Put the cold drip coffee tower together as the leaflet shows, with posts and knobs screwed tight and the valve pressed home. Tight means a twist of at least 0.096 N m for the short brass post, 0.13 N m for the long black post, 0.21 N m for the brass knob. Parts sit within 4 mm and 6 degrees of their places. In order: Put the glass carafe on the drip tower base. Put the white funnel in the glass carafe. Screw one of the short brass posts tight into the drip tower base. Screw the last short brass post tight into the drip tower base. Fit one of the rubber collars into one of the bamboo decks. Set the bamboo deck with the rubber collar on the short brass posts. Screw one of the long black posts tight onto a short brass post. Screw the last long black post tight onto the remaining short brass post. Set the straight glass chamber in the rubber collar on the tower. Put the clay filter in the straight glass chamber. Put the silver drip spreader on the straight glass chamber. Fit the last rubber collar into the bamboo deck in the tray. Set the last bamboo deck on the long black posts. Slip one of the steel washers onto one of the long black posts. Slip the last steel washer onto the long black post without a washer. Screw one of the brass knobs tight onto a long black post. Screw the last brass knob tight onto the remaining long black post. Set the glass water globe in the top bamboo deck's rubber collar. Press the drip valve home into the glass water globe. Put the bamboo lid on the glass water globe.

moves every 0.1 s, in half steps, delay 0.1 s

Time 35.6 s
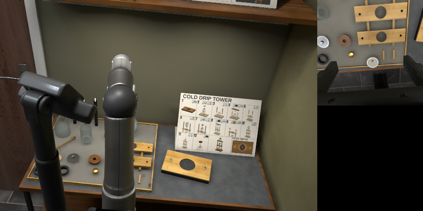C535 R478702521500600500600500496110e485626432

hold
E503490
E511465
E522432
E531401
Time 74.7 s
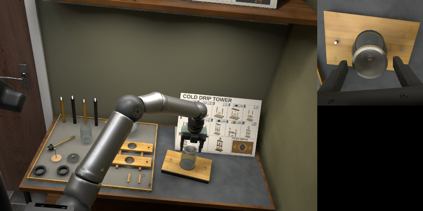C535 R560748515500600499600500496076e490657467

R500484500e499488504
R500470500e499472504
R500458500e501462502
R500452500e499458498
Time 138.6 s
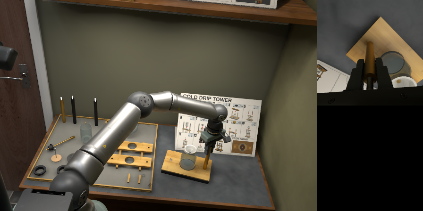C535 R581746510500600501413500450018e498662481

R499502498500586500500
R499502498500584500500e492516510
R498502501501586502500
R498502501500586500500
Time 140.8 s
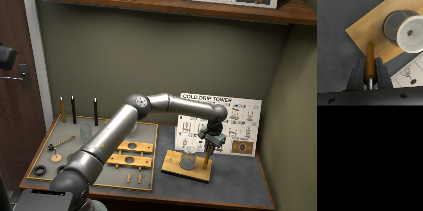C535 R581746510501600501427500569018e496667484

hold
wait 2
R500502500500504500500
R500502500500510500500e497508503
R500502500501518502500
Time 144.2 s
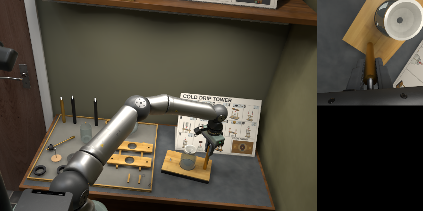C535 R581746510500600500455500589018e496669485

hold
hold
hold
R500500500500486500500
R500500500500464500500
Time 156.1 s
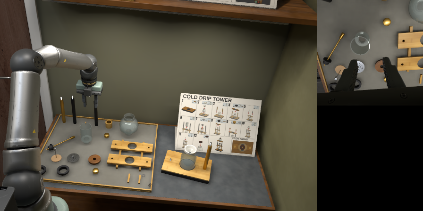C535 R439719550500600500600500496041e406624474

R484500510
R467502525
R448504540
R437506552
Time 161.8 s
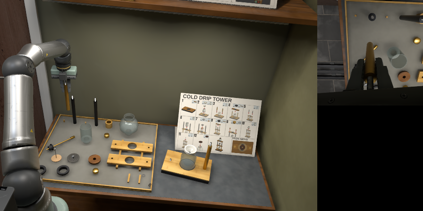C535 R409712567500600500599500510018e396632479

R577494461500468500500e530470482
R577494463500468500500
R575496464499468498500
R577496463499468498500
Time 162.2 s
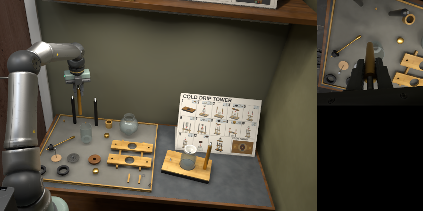C535 R426711558500600500594500535018e404625475

R576496466498468501500
R578498465498468501500
R578498465500468500500
R575496464500468500500
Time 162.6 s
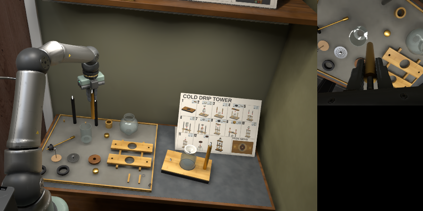C535 R443711551500600499582500557018e413621471

R576496466500468500500
R576498466500468500500
R578498467500468500500
R579500469500466500500e536498495
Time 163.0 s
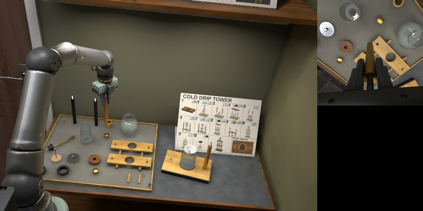C535 R460710543500600500566500575018e422618468

R580504473500468500500
R581506477499468498500
R583506478499468498500
R581508477502468499500
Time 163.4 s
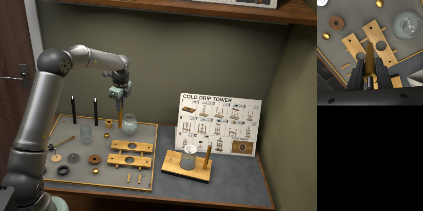C535 R478711537500600499545500590018e431618467

R580510475502468499500
R583506476500468500500
R583506478500468500500
R581508479500468500500
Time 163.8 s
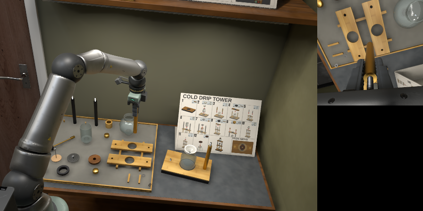C535 R496713531501600500521500598018e442621466

R581506477500466500500
R581506477500466500500
R583506476502468499500e549528498
R583508476502468499500
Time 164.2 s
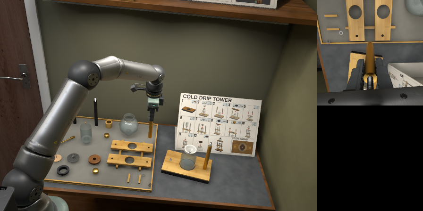C535 R514714526500600500495500600018e454626465

R581512477499468498500
R575526478499472498500
R564542483500478500500
R547556490500484500500
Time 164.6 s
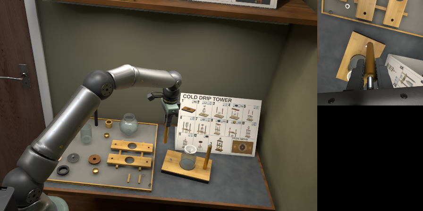C535 R530717522501600500474500597018e466634465

R531566494500490500500
R514566498502494499500
R504562501
R500550500
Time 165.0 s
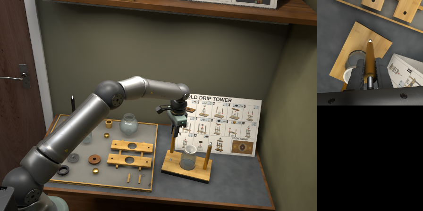C535 R539732520500600500463500593018e473643466

R500536500
R500518500
hold
R500498500
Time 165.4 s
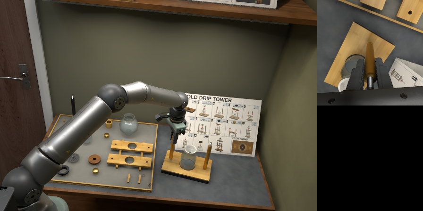C535 R539740520500600501463500593018e475647467

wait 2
R500500500
R500502500
R500506500
R500508500
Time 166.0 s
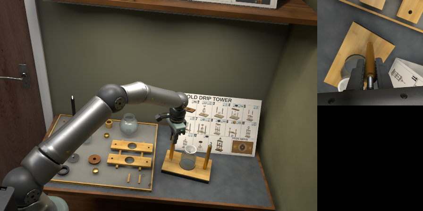C535 R539740520500600501463499593018e475647467

R500508500
R500508500
R499508498
R499508498
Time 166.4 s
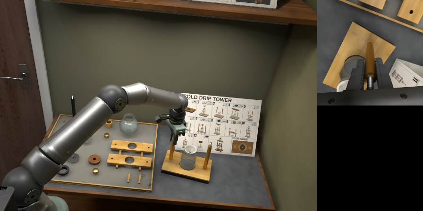C535 R539742520500600501463499593018e475648467

R500506500
R500504500
R499502498500500500500
hold
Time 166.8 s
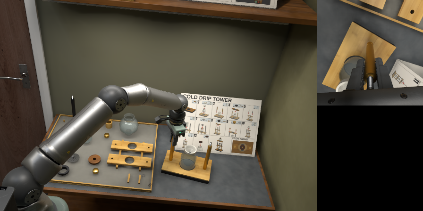C535 R539743520500600501463500593018e475648467

hold
R499502498500518500500
R499502498500538500500
R499502498500560500500e486506516
R499502498500576500500
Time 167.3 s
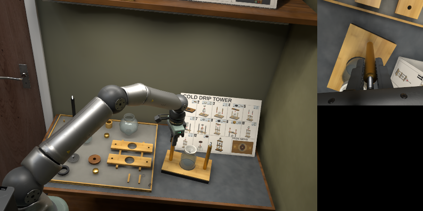C535 R539743520501600501476500597018e475649468

R499502498500584500500
R499502498500586500500
R499502498500586500500
R499502498501586502500
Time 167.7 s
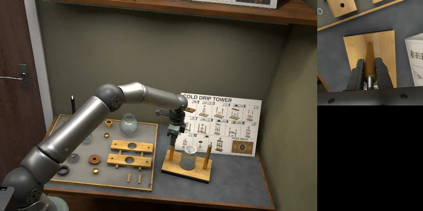C535 R539743520501600500536500593018e471650471

R499502498501584502500
R499502496500584500500
R499502496500586500500e486508518
R499502496500586500500
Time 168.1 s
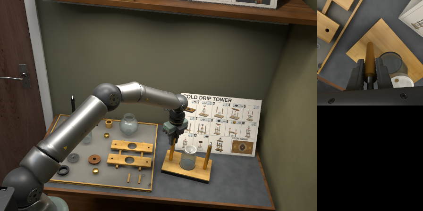C535 R540743520500600500585500553018e469651474

R499502496500586500500
R499502496500586500500
R499502496501584502500
R499502496501584502500
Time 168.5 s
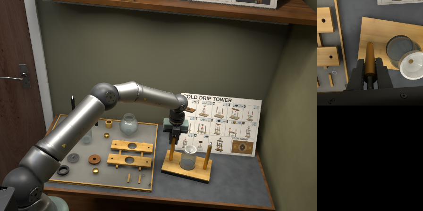C535 R540743521500600500600500491018e466653477

R499502496498586501500e486512518
R497502497498584501500
R497502497500568500500
R497502497500548500500
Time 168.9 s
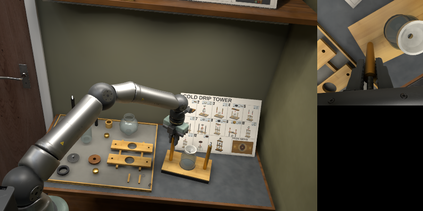C535 R540744521500600500575500434018e464655480

R497502497501526502500
hold
hold
R497502497498520501500
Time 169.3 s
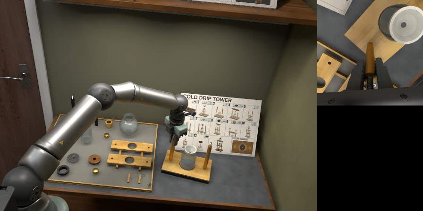C535 R540744521500600500559500419018e463656481

R497502497498540501500
R497502497501560502500
R497502497501576502500e488516511
R497502497501584502500
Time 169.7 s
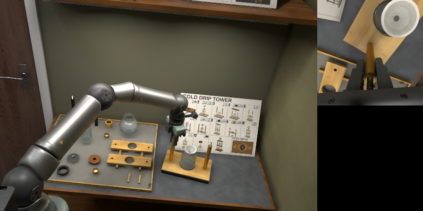C535 R540744520500600500534500406018e463656482

R497504497499584502500
R495504497501584502500
R496504499500586500500
R496504499501586502500
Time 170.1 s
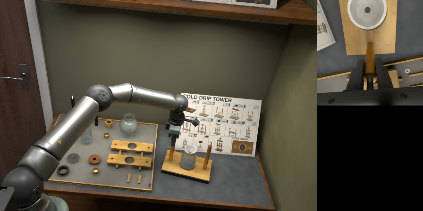C535 R540744520500600501480501402018e461660484

R496502499501586502500
R498502499501586502500
R498502499501584502500e491518513
R498502499500584500500
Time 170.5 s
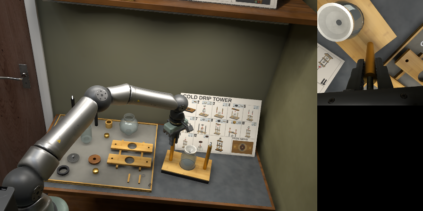C535 R540744520500600501420500440018e459662485

R498502499500586500500
R498502499500586500500
R498502501500584500500
R498502501500584500500
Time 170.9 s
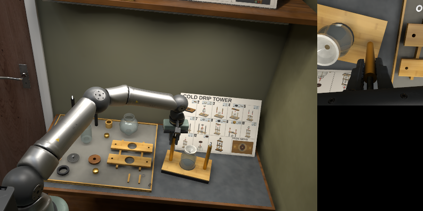C535 R540744520500600501400500492018e458664487

R498502501500582500500
R498502501500568500500e495516505
R498502501501548502500
R498502501500526500500
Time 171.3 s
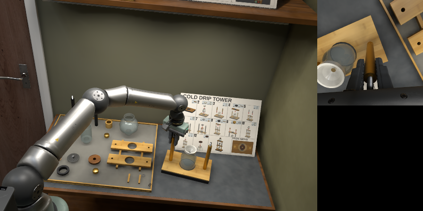C535 R540744520501600501414500552018e457667488

hold
hold
R499504498500498500517
hold
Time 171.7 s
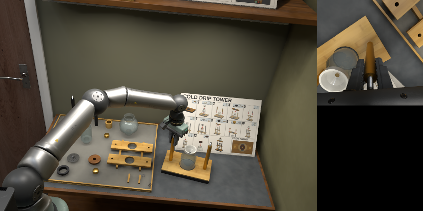C535 R540744520501600501424500565018e456668489

hold
hold
R501498502500496500500
R501498502500478500500
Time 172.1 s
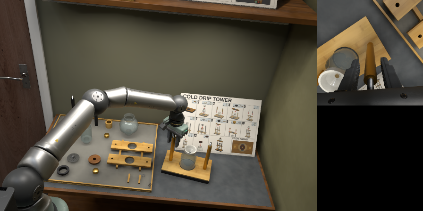C535 R539744520501600501424500565035e456668489

R500500500500456500500
R500500500500430500500
R500500500500410500500e505492497
R500500500500402500500
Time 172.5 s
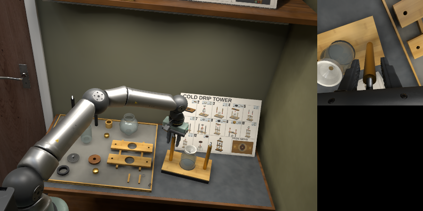C535 R539744520500600501411500545035e457666488

R500500500500398500500
R502500499500398500500
R501500502500400500500e507490494
R501500502500400500500
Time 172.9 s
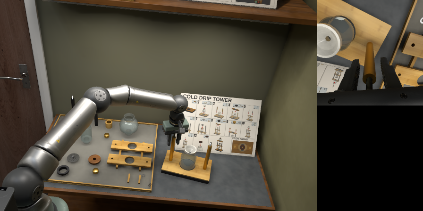C535 R540744520500600501408500462035e459663486

R500500500500400500500
R501498498500400500500
R500500500500398500500
R500500500500398500500e506490492
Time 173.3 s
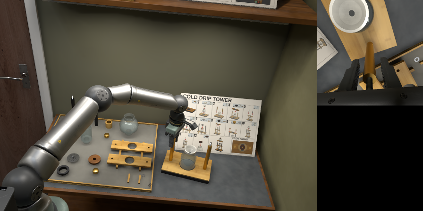C535 R540744520500600501460500408035e461660484

R500500500500400500500
R499500502500400500500
R500498500500398500500
R500498500500400500500
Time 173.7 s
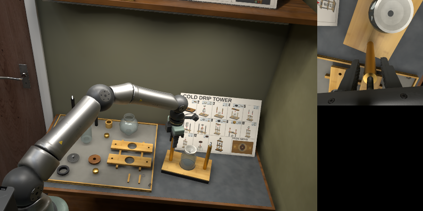C535 R540744520499600500535500406035e463658482

R500500500500400500500
R500500500500400500500e508490490
R500500500500400500500
R500502500500400500500
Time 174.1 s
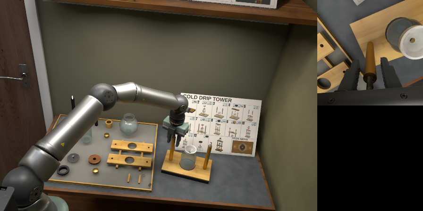C535 R540744520499600500591500458035e465655479

R502500499500398500500
R500498500500398500500
R500498500502400499500e509490487
R499500498502400499500
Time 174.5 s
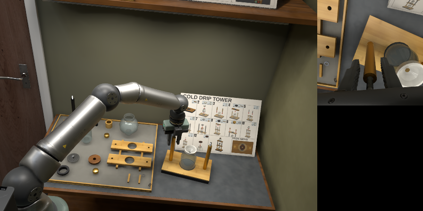C535 R540744520500600499597501524035e468652476

R498502501500398500500
R500500500500400500500
R500500500500400500500
R500500500500400500500
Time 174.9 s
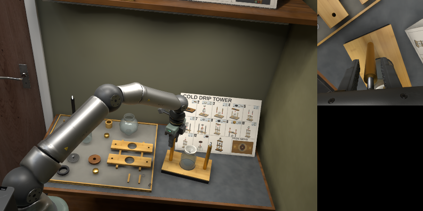C535 R539744520500600500545500590035e471651472

R500500500502402499500
R500500500502420499500e508494490
R500500500500444500500
R501500502500470500500
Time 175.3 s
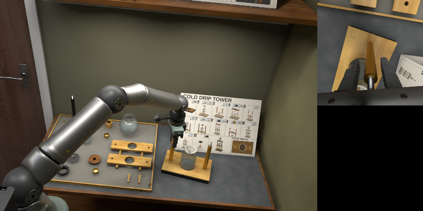C535 R540744520500600501482500598035e474649469

hold
hold
R498500501
R498500501500500500466
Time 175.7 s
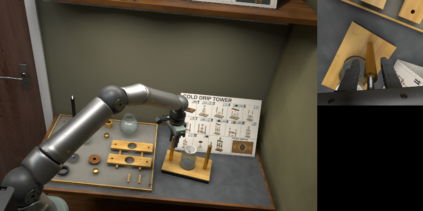C535 R540744520500600501463500593035e475649468

hold
R500500500
hold
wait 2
R500500500500520500500
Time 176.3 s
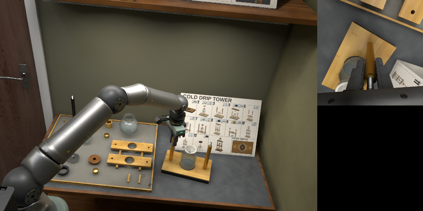C535 R540744520500600500463500593018e475649468

R500500500500544500500
R500500500500568500500
R500500500500586500500
R500500500500592500500
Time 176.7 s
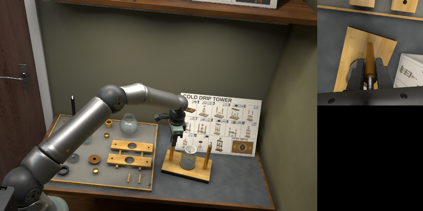C535 R539744520500600500493500600018e473650470

R500500500500594500500
R500500500500594500500
R499500498500594500500e482510519
R499500498500594500500
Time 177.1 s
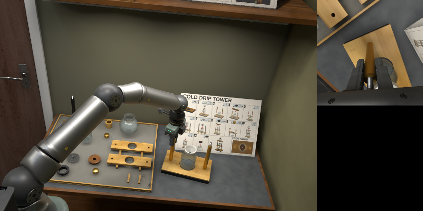C535 R539744520500600500561500580018e471651473

R499500498500594500500
R499500498500594500500
R499500498500594500500
R499500498500596500500
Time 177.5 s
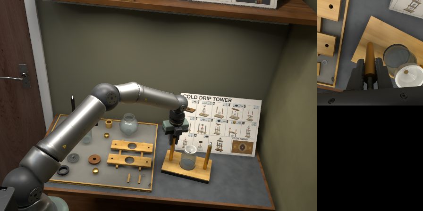C535 R540744521500600500598500520018e467653476

R499500498500596500500
R499500498501594502500e486514518
R499500498501590502500
R498500499500574500500
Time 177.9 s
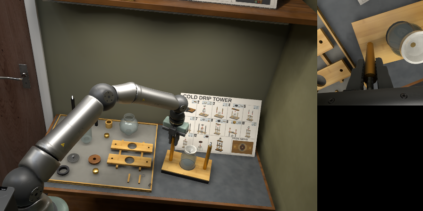C535 R540744521500600500586500450018e465655480

R498500499500554500500
R498500499500528500500
hold
hold
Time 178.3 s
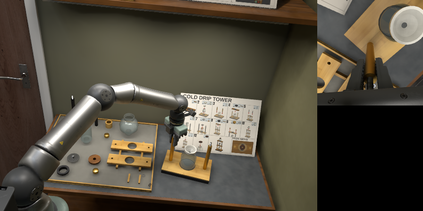C535 R540744521500600500558500419018e463657481

R498500499500520500500
R498500499500544500500
R498500499501566502500
R498502499501584502500
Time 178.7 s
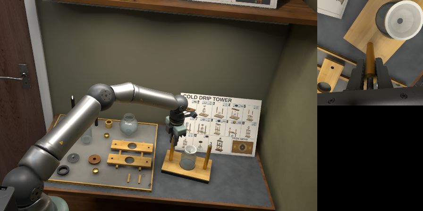C535 R540744521500600500548500412018e463657482

R498500499501592502500
R498500499501594502500e489516513
R498502499501594502500
R498502499500594500500
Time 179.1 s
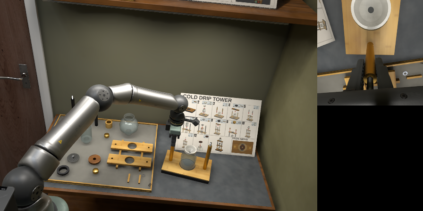C535 R540744520500600500478500403018e461660484

R498502501500594500500
R498502501501594502500
R498502501500594500500
R498502501500596500500e490518511
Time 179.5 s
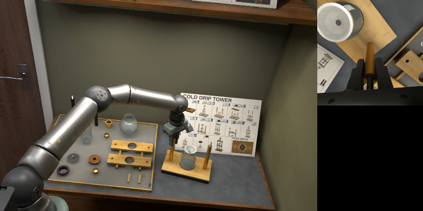C535 R540744520500600500425500434018e459663486

R498502501500596500500
R498502501500594500500
R500502500500594500500
R500502500500592500500
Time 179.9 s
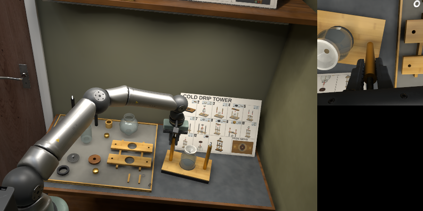C535 R540744520500600500401500510018e457666488

R500502500500574500500e496514507
R500502500500554500500
R500502500500528500500
hold
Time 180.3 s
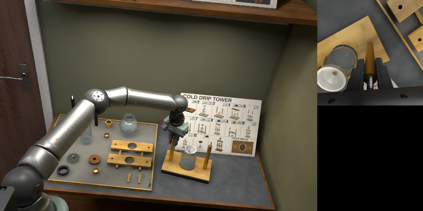C535 R540744520500600500419500559018e457668489

hold
R500502500500500500517
hold
hold
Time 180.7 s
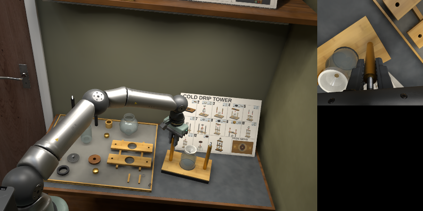C535 R540744520500600500424500565019e457668489

hold
R500498500500496500500
R500498500500478500500
R500500500500456500500
